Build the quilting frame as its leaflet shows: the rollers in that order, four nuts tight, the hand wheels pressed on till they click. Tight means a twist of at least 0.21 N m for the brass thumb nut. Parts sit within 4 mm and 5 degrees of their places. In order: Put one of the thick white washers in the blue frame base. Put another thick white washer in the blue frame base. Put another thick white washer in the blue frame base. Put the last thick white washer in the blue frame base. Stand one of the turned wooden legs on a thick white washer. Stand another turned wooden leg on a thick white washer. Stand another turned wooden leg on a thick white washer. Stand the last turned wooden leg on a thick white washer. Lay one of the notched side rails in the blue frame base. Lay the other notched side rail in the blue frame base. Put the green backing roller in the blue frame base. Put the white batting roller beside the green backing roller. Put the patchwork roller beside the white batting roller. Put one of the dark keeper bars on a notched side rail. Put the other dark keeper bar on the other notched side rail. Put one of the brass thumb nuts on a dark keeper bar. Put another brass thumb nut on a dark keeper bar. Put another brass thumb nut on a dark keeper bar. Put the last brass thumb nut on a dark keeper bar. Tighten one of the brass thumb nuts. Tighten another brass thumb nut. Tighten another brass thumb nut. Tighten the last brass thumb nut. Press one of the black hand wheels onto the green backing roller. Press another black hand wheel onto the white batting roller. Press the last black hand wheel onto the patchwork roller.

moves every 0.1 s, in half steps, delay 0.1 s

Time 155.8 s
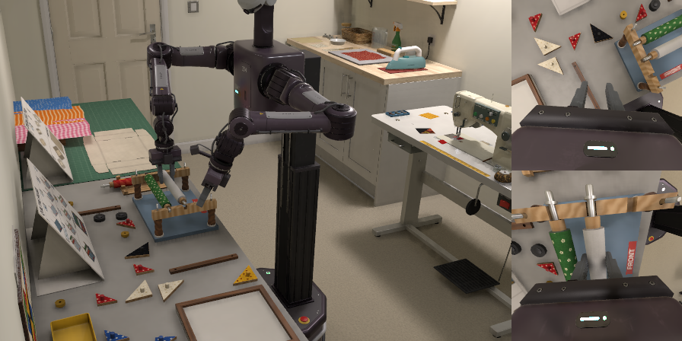C524 R423724723501600499591500541031e412621790 L462698635458591505513500599034e565632638

R502506504
R502502504501500502500
R502500504
hold
hold
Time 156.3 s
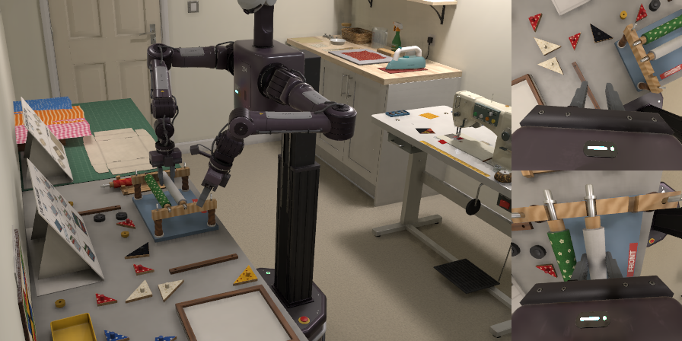C524 R423725723500600500591500541031e412621788 L462698635458591505513500599034e565632638

R501498502500500500514
R501498502500500500509
hold
hold
hold
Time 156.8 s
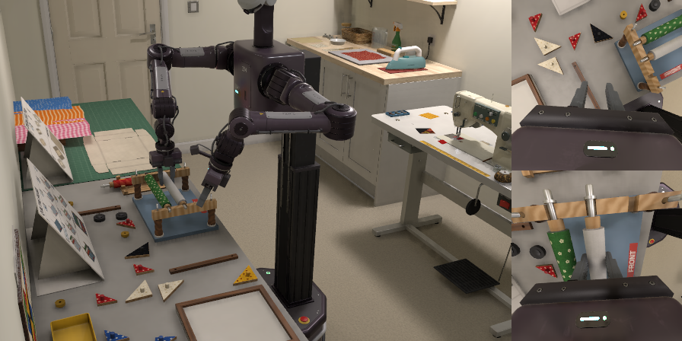C524 R423725723500600501591500541039e412621788 L462698635458591505513500599034e565632638

hold
hold
hold
R502486504
R500470504
R500446504500494500500
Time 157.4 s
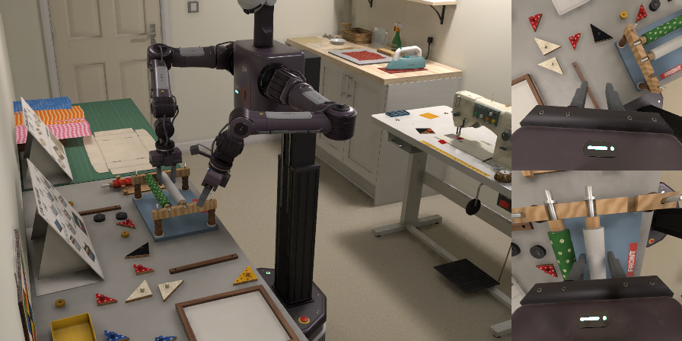C524 R423723724500600500591500541040e412620789 L462698635458591505513500599034e565632638

R497432508500486500500e502456513
R470448530500472500500e498460532
R441474553499458498500e496470551
R429492564499448498500e497474557
R428498567500444500500
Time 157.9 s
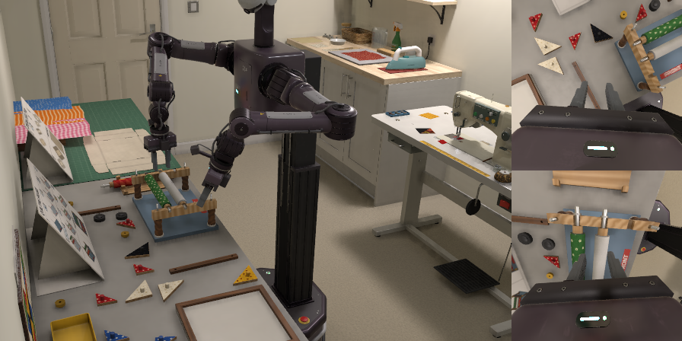C524 R414711731500600500577500563040e412610800 L463698635458591505513500599034e565632638

R432498565500440500500
R433496564500436500500
R433498564498434501500
R432504567499434503500e502500541
R431512567501434502500e500516536
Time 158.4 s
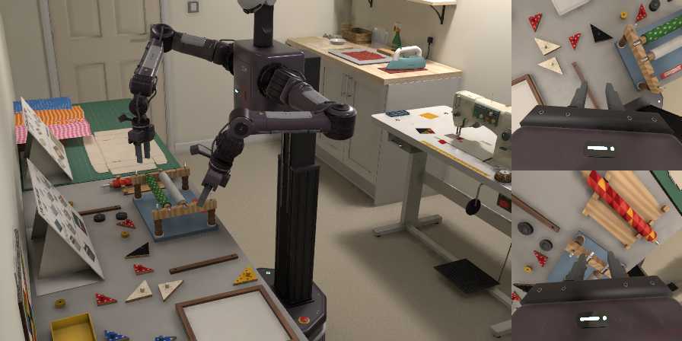C524 R394711749500600500528500596040e412606814 L462698635458591505513500599034e565632638

R433520564500436500500e498528532
R438532559500442500500e496536524
R447544555500446500500e495542518
R460558542501454502500e494546501
R473566527499464503500
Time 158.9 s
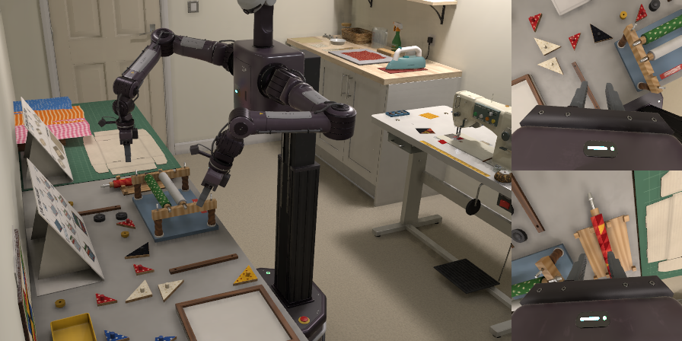C524 R377720765501600500472500596040e412616820 L462698635458591505513500599034e565632638

R486554513498480501500
R495532504500494500500
R501516502501498502500
hold
hold
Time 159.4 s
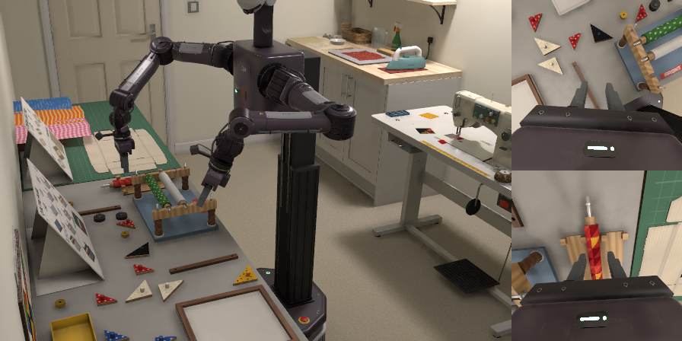C524 R374731767500600500459500591040e411621818 L462698635458591505513500599034e565632638

hold
R503508501
R504522498
R508536498
R510546497
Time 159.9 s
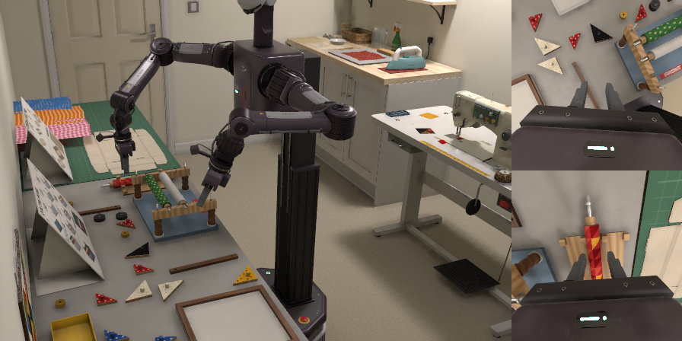C524 R374735767500600500460500591040e411624817 L462698635458591505513500599034e565632638

R508548498
R504542500
R503528501498498501500
R502516504
R502508504
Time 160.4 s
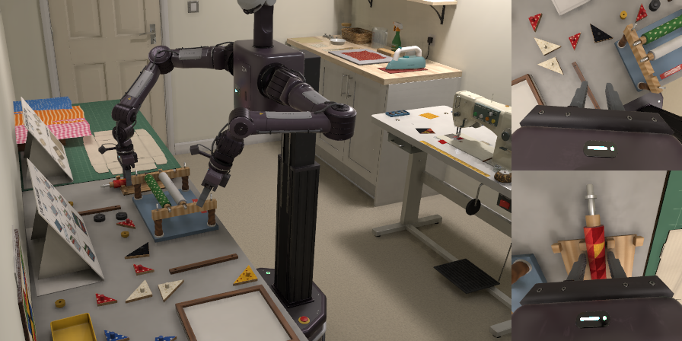C524 R375746766500600500459500591040e410630814 L462698635458591505513500599034e565632638

hold
hold
R501498502500500500460
hold
R501500502
hold
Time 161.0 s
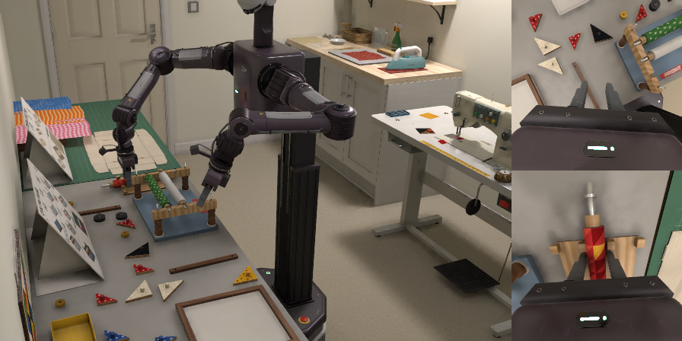C524 R376746766500600500459500591031e410630814 L462698635458591505513500599034e565632638

hold
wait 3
R501486502
R502468504
R499442503
R499422503
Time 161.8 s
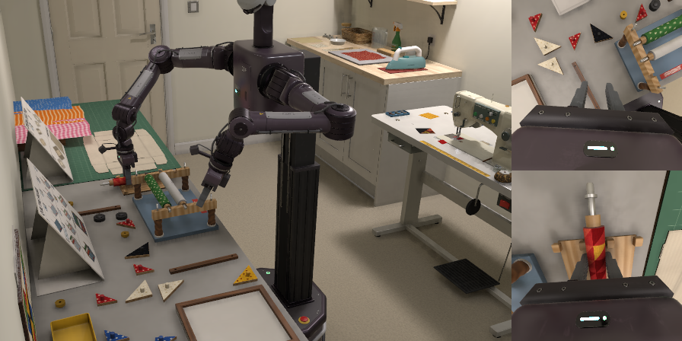C524 R375742766500600500459500591031e411626817 L462698635458591505513500599034e565632638

R499406503
R504402500499502498500
R525410488501508497500
R548424474502518499500
R564446462500538500500
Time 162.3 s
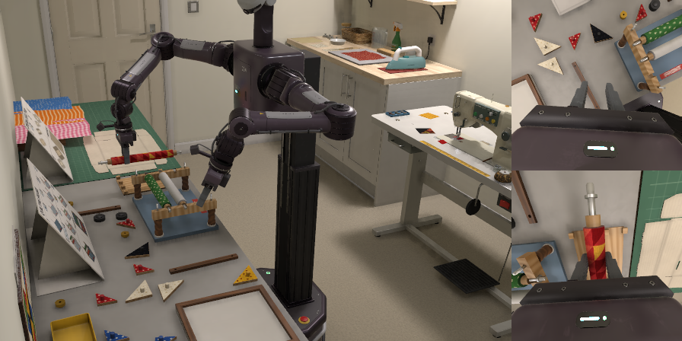C524 R379717764500600500463500593031e412614823 L462698635458591505513500599034e565632638

R573464458500558500500
R575480459501566497500
R572488460501570497500e494504474
R566494463499572498500e496490469
R565496464499572498500e496494464
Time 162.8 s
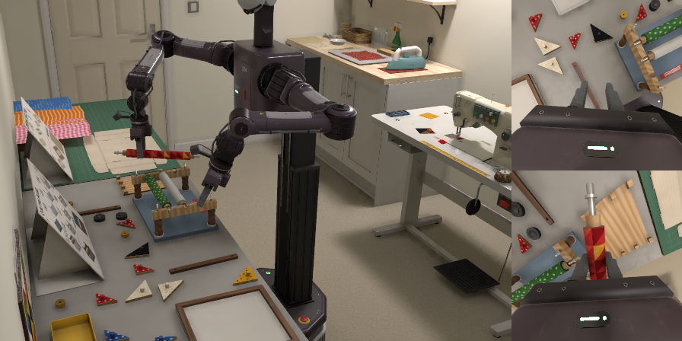C524 R398710752499600500521500598031e412613819 L462698635458591505513500599034e565632638

R566496466499572498500e497494462
R566498463500572500500e496494460
R570498461500572500500e496502455
R576500456499568498500e500496440
R583500451499554498500e501496435
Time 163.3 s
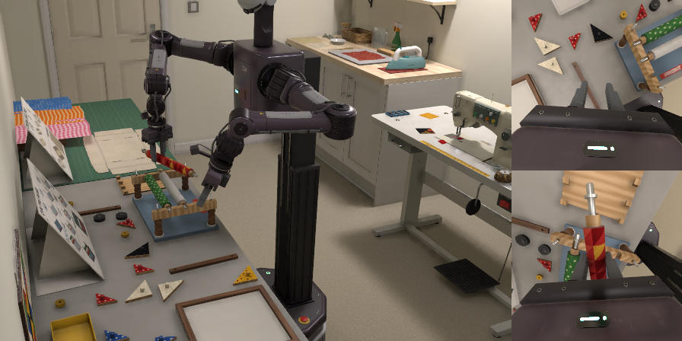C524 R417710741499600500579501561031e411612807 L462698635458591505513500599034e565632638

R582500449499538498500e502512432
R568510458499520498500e504516440
R549522474
R528526489
R512524497
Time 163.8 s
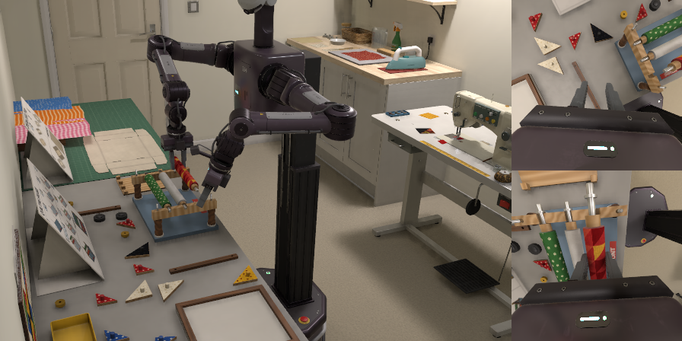C524 R435713729500600501591500541031e412616792 L463698635458591505513500599034e565632638

R505518502
R501512502
hold
R501500502
R502498504
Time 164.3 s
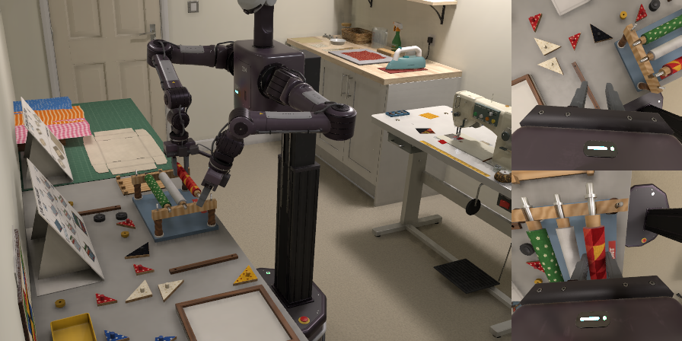C524 R435717729500600500591500541031e412618792 L462698635458591505513500599034e565632638

hold
hold
hold
R501500502497502499500
R501504502495502498500
R503506501495500498500
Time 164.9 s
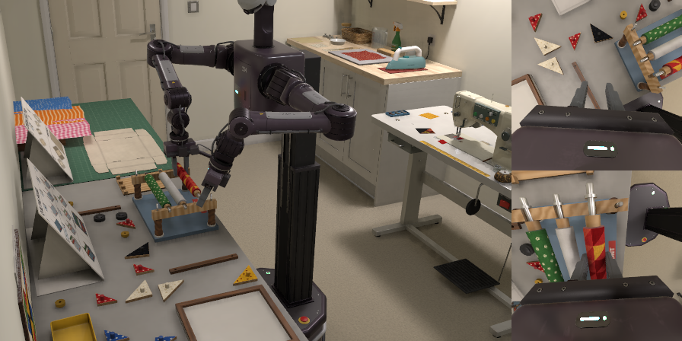C524 R435718729501600499592500540031e411619793 L462698635458591505513500599034e565632638

R501504502495500498500
R502506504
R502508504
R501508502
R501508502
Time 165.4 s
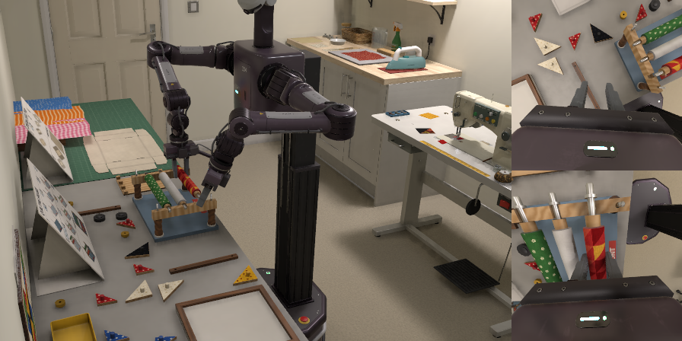C524 R435720729502600497592500540031e411620794 L462698635458591505513500599034e565632638

R503508501
R503506501
R501502502
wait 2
R502500504
R502502504
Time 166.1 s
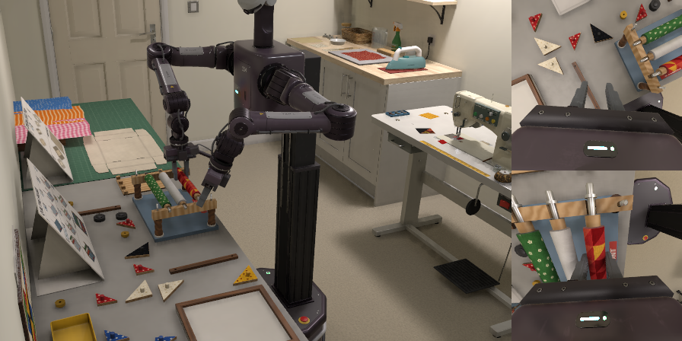C524 R435722729502600497592500540031e411621794 L462698635458591505513500599034e565632638

R502502504
R501504502501500502500
R501506502503500501500
R502506504503500501500
R502508504503500501500
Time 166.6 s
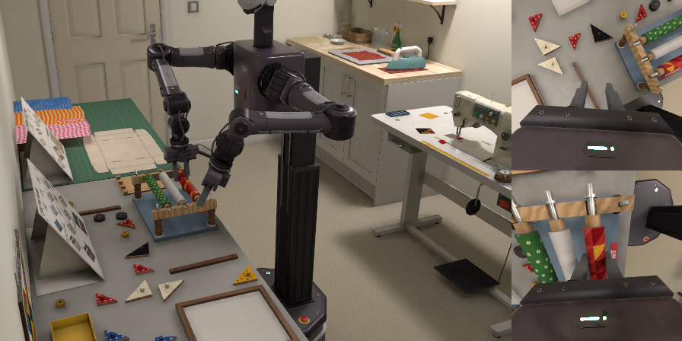C524 R435724729501600499592500540031e411622792 L462698635458591505513500599034e565632638

R500506504
R499502503
hold
hold
R501498502501502502515
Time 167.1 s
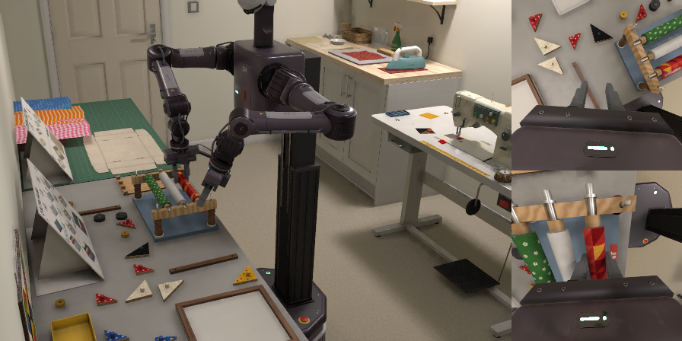C524 R435725729501600500591500541031e412623791 L462698635458591505513500599034e565632638

R501498502501502502509
hold
hold
hold
hold
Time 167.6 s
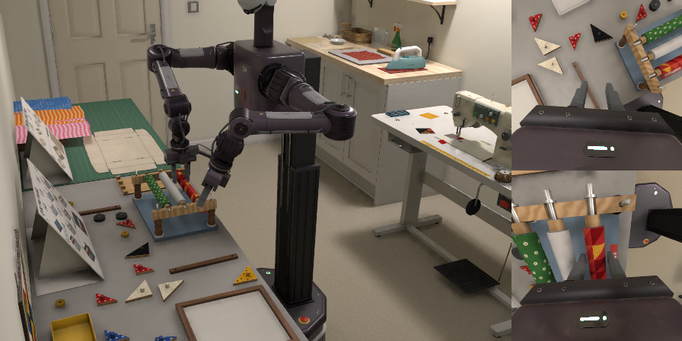C524 R435725729500600500591500540040e412623790 L462698635458591505513500599034e565632638

hold
hold
R502488504 L501512497498496496500
R500472504 L498528492498490492500
R495452513500494500500 L494552483500476482500
R486442527503486501500 L494572474500464473500
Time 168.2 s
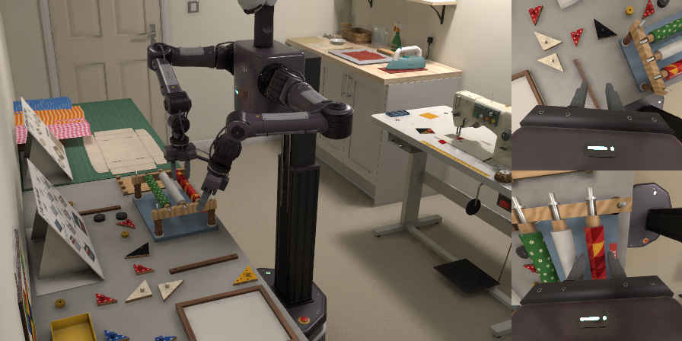C524 R435719730500600500591500542040e411619793 L462705632465594502503499600034e559628634

R470456553505472502500e498456541 L495584471502454463500
R459476576506458504500e500458554 L495588471505450460500e363474471
R455486585508448507500e500468560 L493584477507454465500
R456484584509444509500e504472558 L496580487509462473500
R459482580509440509500e508470558 L497554488504478485500
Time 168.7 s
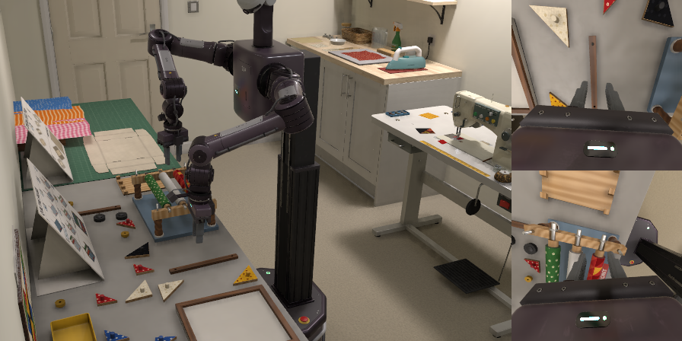C524 R423711749493600505566501575040e412609808 L459730625497600500461499592034e526623628

R462484577508436512500 L500532491500492496500
R460484573506436513500 L500512496500498500500
R459484571504436513500
R459486571503434514500
R460486569503434514500
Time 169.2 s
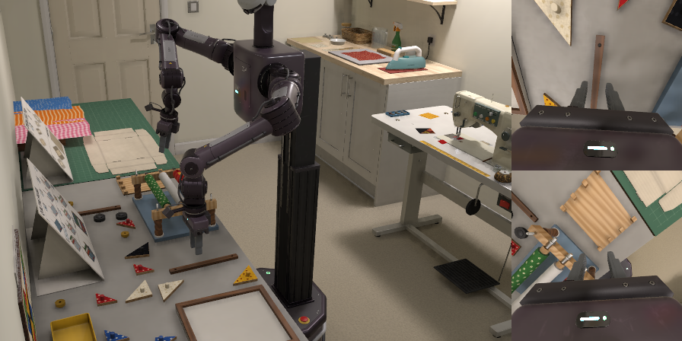C524 R412707769478598501510501599040e417604832 L459734623500600500458500591034e522625628

R461484570501434515500e556532628
R462484572498434514500
R464486567495438513500
R464486562495440512500
R461486566495442512500
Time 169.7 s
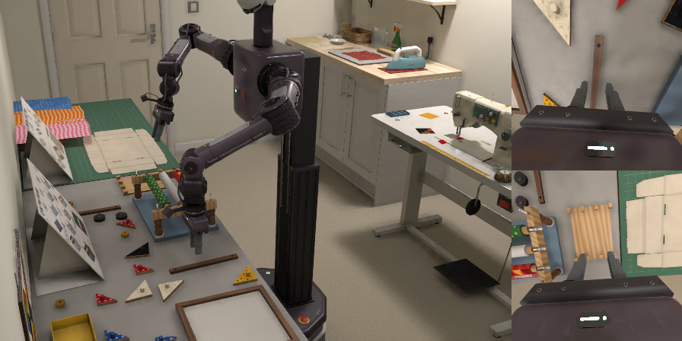C524 R401703787471594483451501587040e442618868 L459734624500600500458500591034e522625628

R459486571495446512500
R462486572495454509500e584552539
R467486570494462505500e556526519
R475490554497474504500e531514509
R483492533e508502503
